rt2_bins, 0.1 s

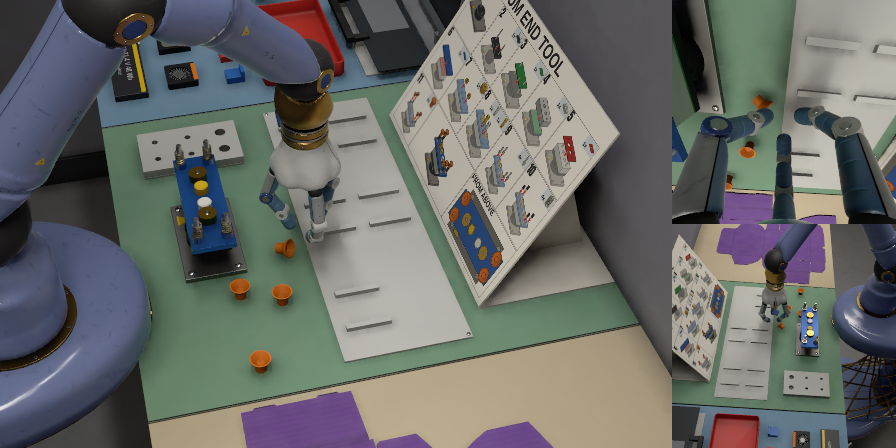R 457 70 56, 0 0 -100, 88 -47 -1, 27, tips 0 -22 146, 19 11 147, -19 11 146. Base. Camera 162 -987 1092, 22 69 -69, 95 -31 0

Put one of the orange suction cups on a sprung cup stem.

0 128 128 128 127 128 168 206 128 128 128 128 128 128 128 128 128 128 128 128
